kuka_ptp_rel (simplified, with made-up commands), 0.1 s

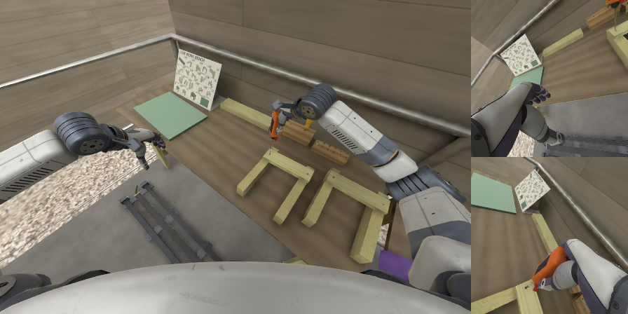R joints 55 42 -50 106 45 -74 44, 615 -164 259, 7 13 -99, 99 13 9, 37, tips 13 17 128, 21 70 129, 2 69 125, -10 42 58, -22 41 53. L joints 38 74 -39 129 60 -67 36, 470 284 253, 0 0 -100, -96 26 0, 81, tips 15 1 125, 21 -95 125, 4 -95 126, -12 -96 122, -27 -94 107. Torso joints 739. Base. Head 0 52. Camera 126 0 684, 62 0 -79, 0 -100 0

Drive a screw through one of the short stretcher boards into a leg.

R: PTP_REL {A1 -0.15, A2 0.02, A3 -0.04, A4 0.10, A5 -0.12, A6 0.07, A7 0.10}
R: GRIP(21.9)
L: PTP_REL {A1 0.04, A2 -0.09, A3 -0.02, A4 -0.04, A5 -0.02, A6 -0.08, A7 -0.01}
L: GRIP(81.2)
